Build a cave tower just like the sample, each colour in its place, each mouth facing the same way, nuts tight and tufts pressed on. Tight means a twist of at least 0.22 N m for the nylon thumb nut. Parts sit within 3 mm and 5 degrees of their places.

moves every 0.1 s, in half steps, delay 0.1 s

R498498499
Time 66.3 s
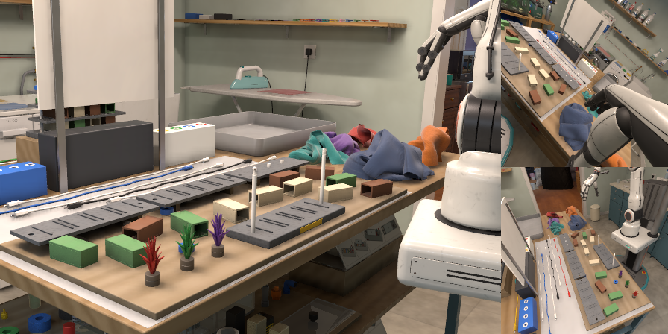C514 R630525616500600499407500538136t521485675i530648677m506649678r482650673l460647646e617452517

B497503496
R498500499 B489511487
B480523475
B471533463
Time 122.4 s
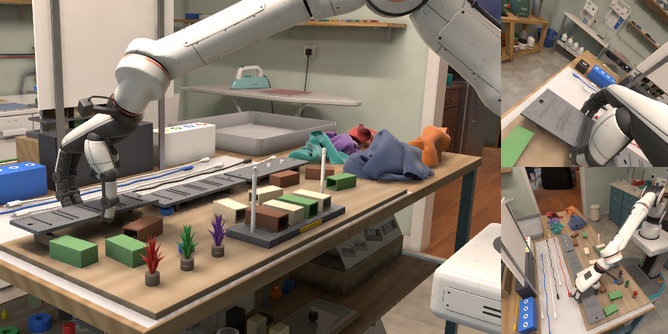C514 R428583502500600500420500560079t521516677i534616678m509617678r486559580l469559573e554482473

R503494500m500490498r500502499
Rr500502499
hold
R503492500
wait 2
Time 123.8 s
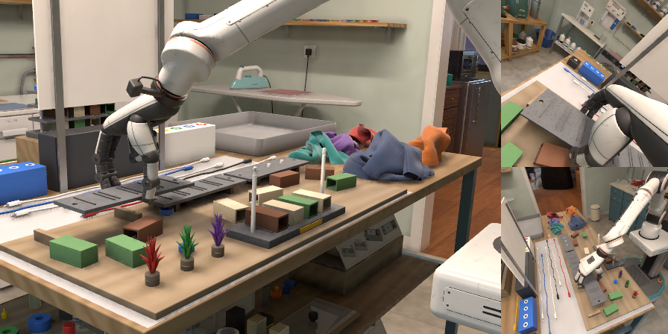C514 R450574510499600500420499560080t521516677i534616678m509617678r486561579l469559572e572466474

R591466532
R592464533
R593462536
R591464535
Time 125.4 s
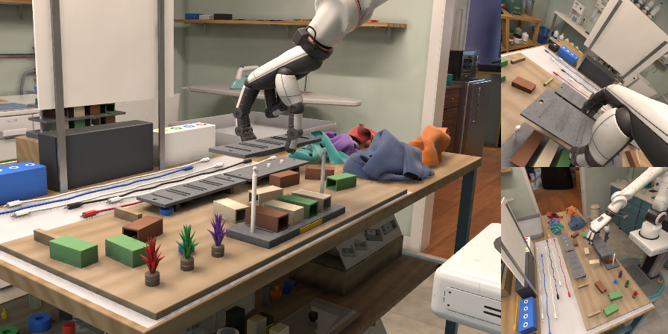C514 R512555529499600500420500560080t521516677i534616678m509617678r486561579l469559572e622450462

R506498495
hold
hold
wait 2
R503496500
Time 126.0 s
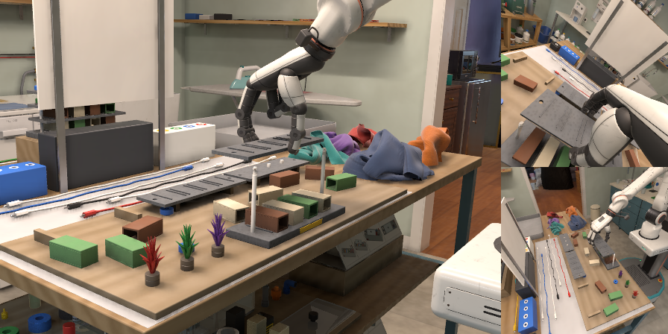C514 R512555528500600500420500560080t521516677i534616678m509617678r486561579l469559572e622450462

Rt502522498
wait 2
R516498489500502500500
R529498477
R540496470500502500500
R539496471500502500500
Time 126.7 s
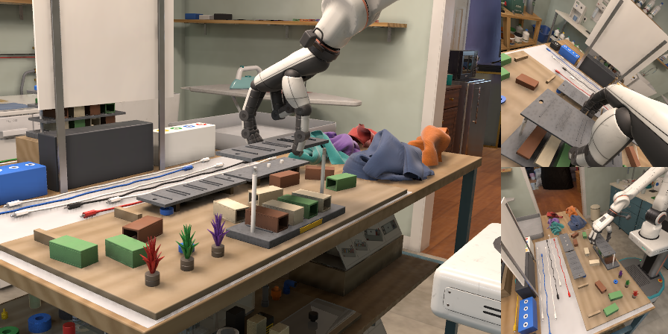C514 R516555525500600500420500561080t521516677i534616678m509617678r486561579l469559572e628450458

R529500477
R521502485
R510502493
R504502498
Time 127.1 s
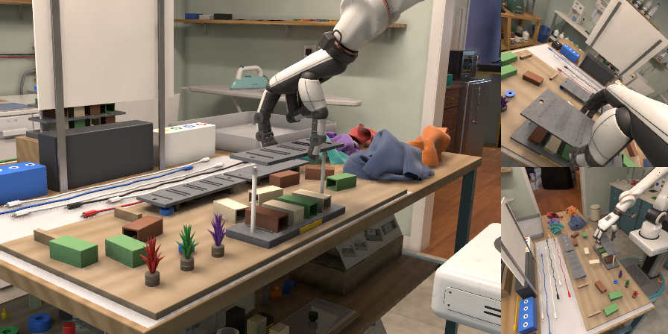C514 R522556521499600501421499561080t521516677i534616678m509617678r486561579l469559572e633451455

R503504500
R503504500
R502504501
R500506500
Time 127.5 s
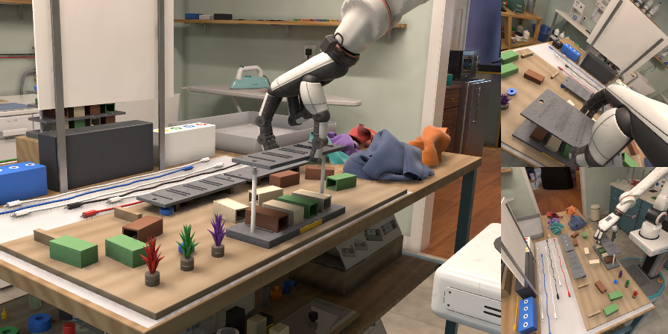C514 R522558520500600500421500561080t521516677i534616678m509617678r486561579l469559572e632451456

R500510500
R503512500
R503508500
hold
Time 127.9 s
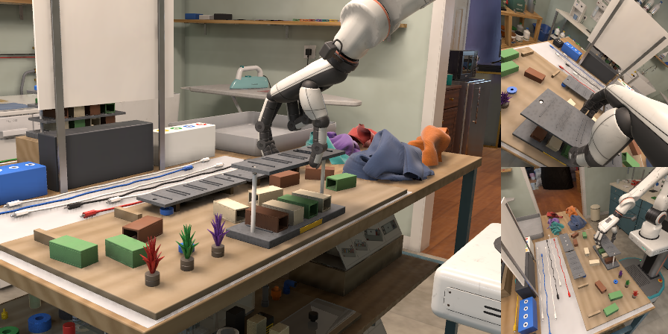C514 R522561520500600500421500561080t521516677i534616678m509617678r486561579l469559572e631451457

hold
hold
R502498501
R502500501
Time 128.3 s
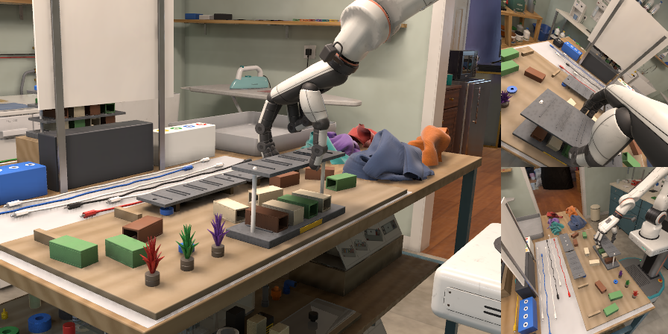C514 R522561520500600500421500561080t521516677i534616678m509617678r486561579l469559572e631451457

R502502501
R502500501
R502500501
R498498499
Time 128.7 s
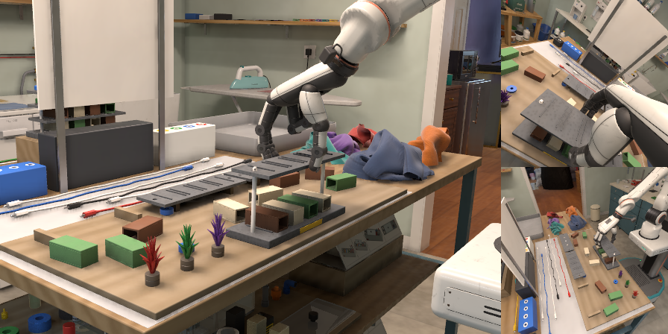C514 R522562521500600500421500561080t521516677i534616678m509617678r486561579l469559572e630451457

R500498497
R502496497
R504496498
R506496499
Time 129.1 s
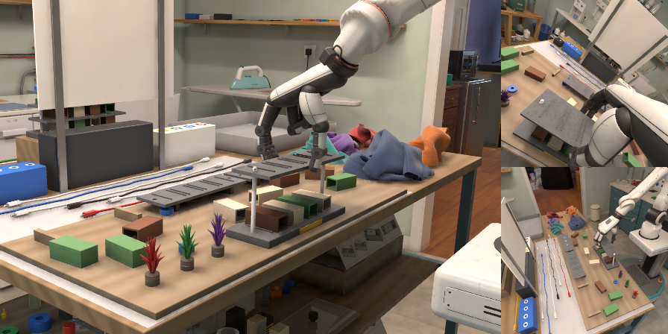C514 R522562520500600500421500561080t521516677i534616678m509617678r486561579l469559572e631451457

R504498501
R503498502
R500502503
R500504500
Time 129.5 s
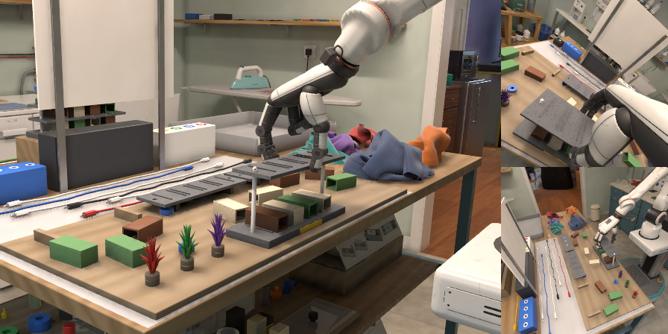C514 R522562520500600500421500561080t521516677i534616678m509617678r486561579l469559572e630451457

R500502500
hold
hold
R503516500
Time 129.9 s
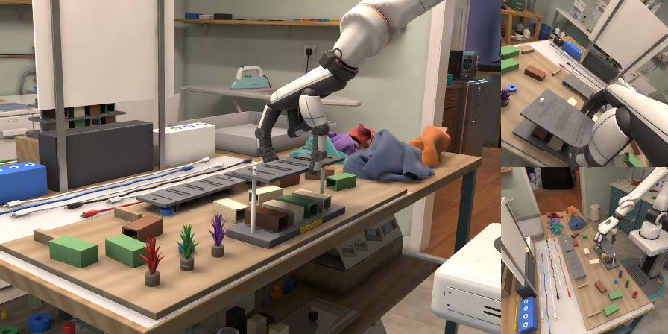C514 R522563520500600500421500561080t521516677i534616678m509617678r486561579l469559572e630451457

R501538498
R501550498
R502548501
R502546501
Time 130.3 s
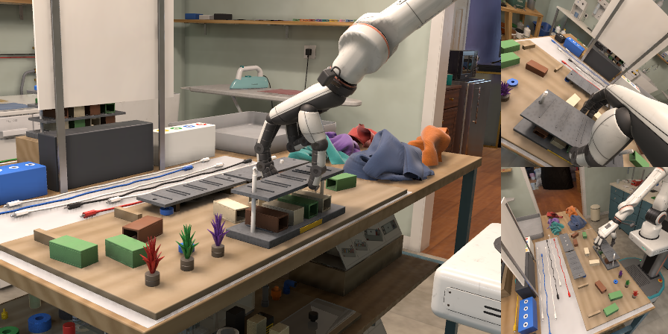C514 R522573520500600500421500561080t521516677i534616678m509617678r486561579l469559572e624450461

R502542501
R503530500
R501516498t502517499i499491500m500492499
R500504500t501506500i500497500m500497500
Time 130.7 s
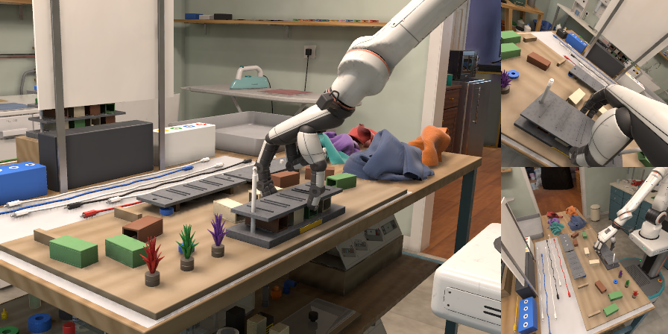C514 R522581520500600500421500561080t521515677i534616678m509617678r486561579l469559572e619450464

Rt500499500i500501500m500501500
Rt500499500i500501500m500501500
Rt500499500i500502500m500502500
Rt500498500i500503500m500503500
Rt500495500i500506500m500506500r500499502l500499502
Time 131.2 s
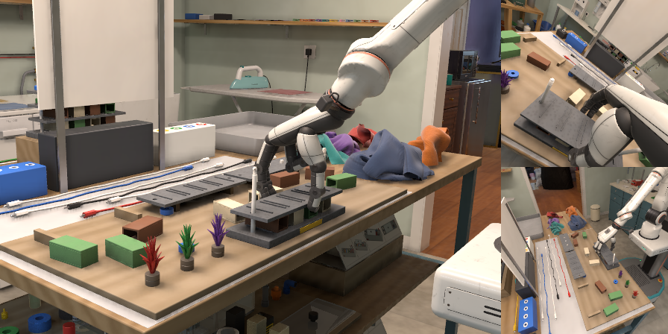C514 R522581520500600500421500561085t521513677i534619678m509619678r486561579l469559572e619450464

Rt500492500i500509500m500508500
R503498500r500497508l501497507
Rt500497500r500498506l501499504
Rl501498508
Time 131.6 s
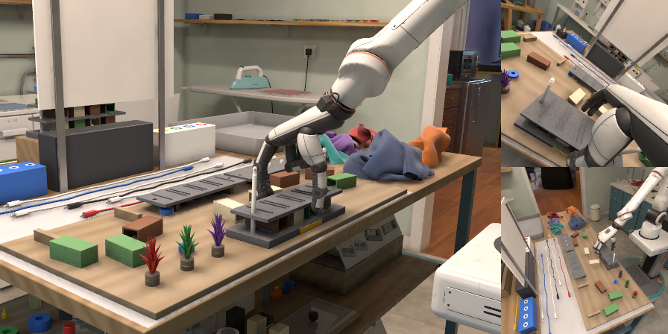C514 R522581520500600500421500561101t521505677i534628678m509627678r486558586l469557578e619450464

Rr500498505
Rl501499505
Rr500500503
Rr500500502
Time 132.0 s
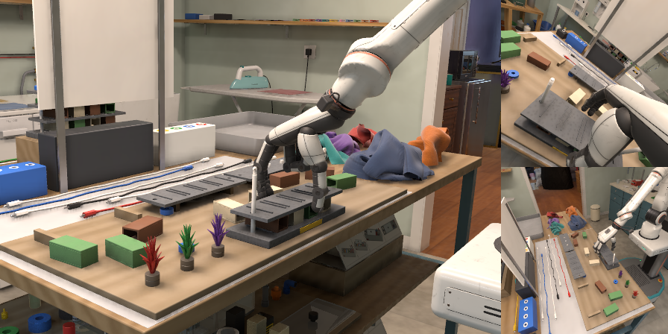C514 R522581520500600500421500561101t521505677i534628678m509627678r486556591l470555584e619450464

R502496501t500502500i500498500m500497500r500501503
R501474506500498500500t500504500i500496500m500495500
R503454510500496500500t500504500
R502454514500492500500t500504500i500496500
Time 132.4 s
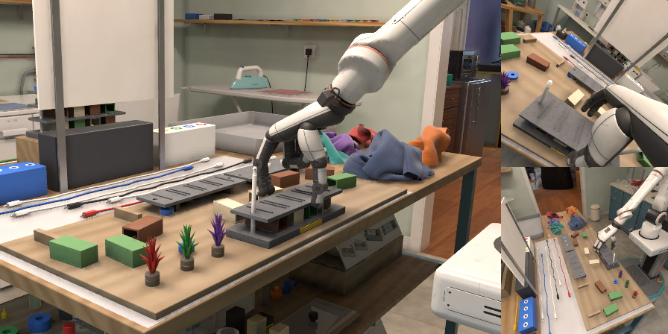C514 R522576521500600500420500560094t521508677i534624678m509623678r486557594l470555584e622450462

R503468520498488499500t500505500i499498500m500497500r500500499l500500499
R501476526500486500500t500501500i500499500m499500500r499500500l500500501
R501476526500486500500m500501500
R502470531500482500500t500499500m500501500
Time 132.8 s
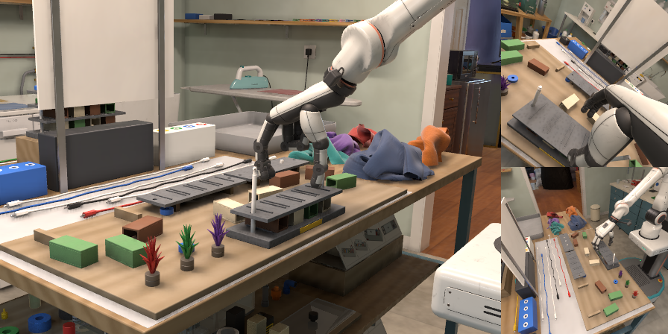C514 R522570526500600500415500552090t521511677i534622678m509622678r485557594l469555585e623450461

R503466537500478500500l501500500
R504464542500478500500r501500500
R504460548500474500500
R503452560500468500500
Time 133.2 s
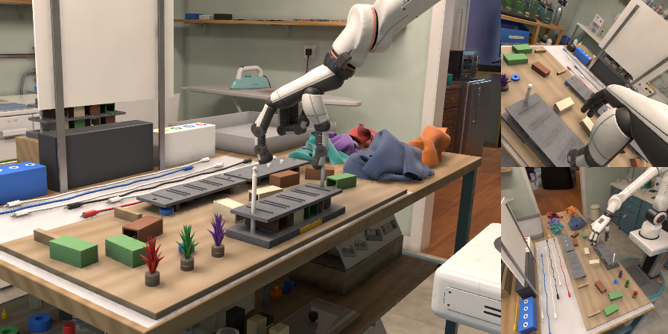C514 R523562535500600500407500536090t521511677i534622678m509622678r486557594l470555585e620450464

R503452564500464500500
R504466562500466500500
R504490562500466500500
R504516565500466500500
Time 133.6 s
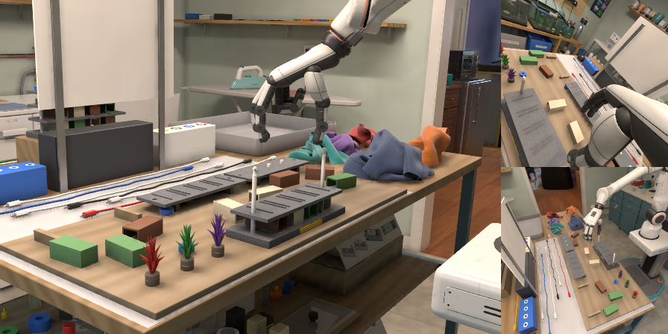C514 R523554549499600500400499510090t521511677i534622678m509622678r486557594l470555585e613451474

R504532565500464500500
R504538565501464498500
R503538564501466498500
R503536564500466500500
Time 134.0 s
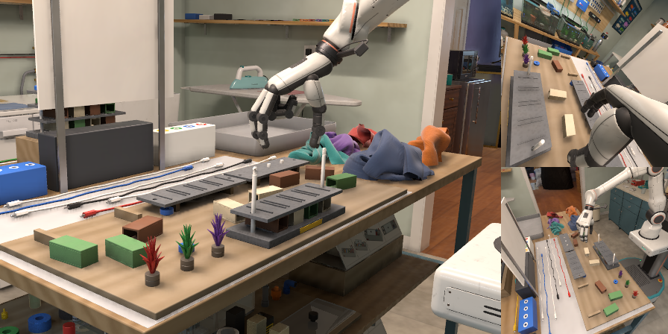C514 R523562563500600500402500482090t521511677i534622678m509622678r486557594l470555585e603457493

R505536564500464500500
R505536564500464500500
R502536561500466500500
R504536562500466500500
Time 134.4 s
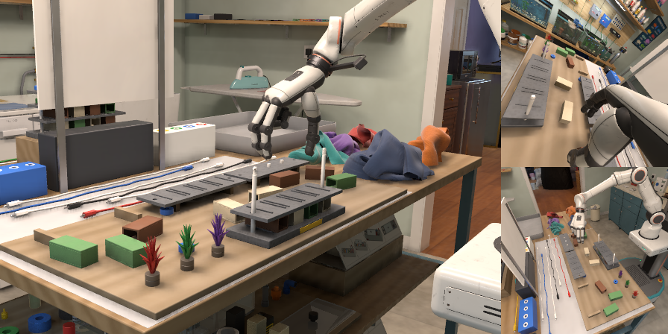C514 R523570578500600500411499455090t521511677i534622678m509622678r486557594l470555585e596470512

R502536561501466498500
R502538561501466498500
R503536557501468498500
R503532550502472501500
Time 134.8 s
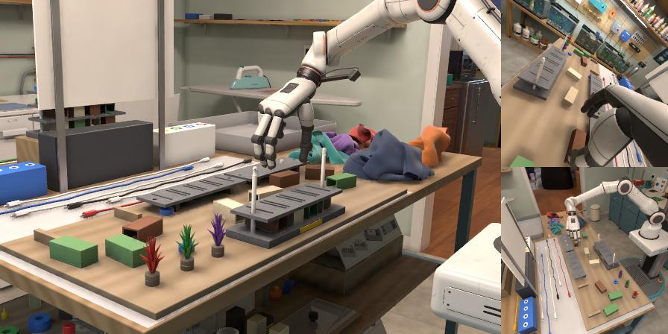C514 R524578591500600499426500433090t521511677i534622678m509622678r486557594l470555585e589488528

R502522531502482501500
R501510513501494498500
hold
hold
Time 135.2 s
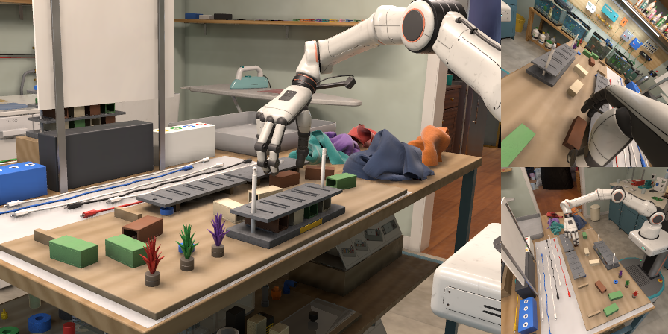C514 R524581596500600500431499428090t521511677i534622678m509622678r486557594l470555585e587497533

hold
hold
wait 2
R501496496
hold
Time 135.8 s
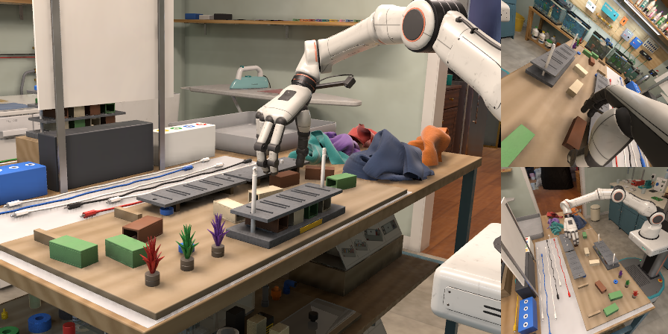C514 R523581596500600500431500428090t521511677i534622678m509622678r486557594l470555585e587496533

R501498498
hold
R501504498
R501522496
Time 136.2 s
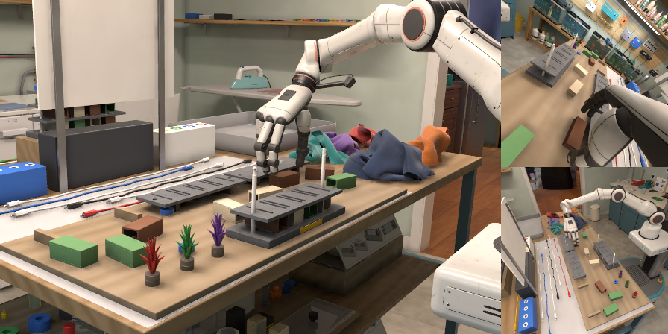C514 R523581596500600500431500428090t521511677i534622678m509622678r486557594l470555585e587496533

R499538494
R498536496
R501522498
R501508498
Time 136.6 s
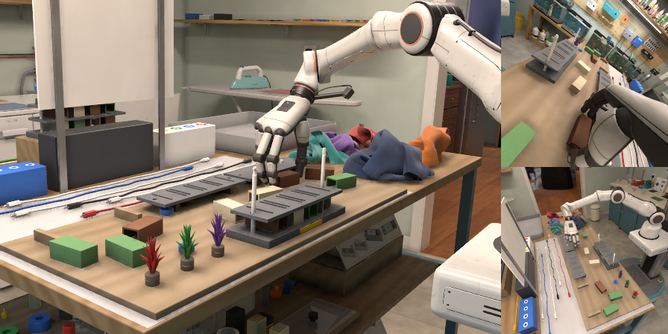C514 R523589595500600500431500428090t521511677i534622678m509622678r486557594l470555585e587498533

R501500498
hold
Rt500503500i500497500m500497500
Rt500508500i500492500m500491500
Rt500511500i500489500m500488500
